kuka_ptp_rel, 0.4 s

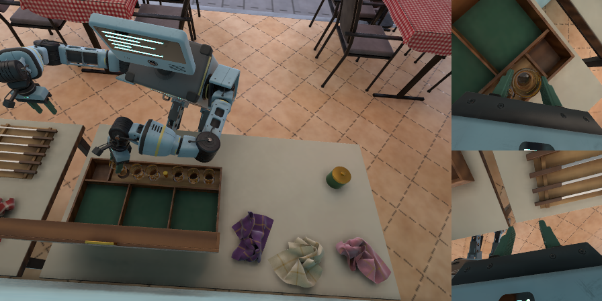R joints 152 62 -86 94 -75 115 -161, 492 -392 203, 0 0 -100, 29 -96 0, 50. L joints 130 13 -75 89 79 -87 38, 579 -39 122, 33 -26 -91, -61 -79 0, 53. Torso joints 255. Base. Camera 855 486 1022, -49 -12 -86, -34 94 6

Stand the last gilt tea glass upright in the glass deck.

L: PTP_REL {A1 -0.92, A2 0.36, A3 -0.39, A4 0.81, A5 -0.80, A6 0.54, A7 0.35}
L: GRIP(50.1)
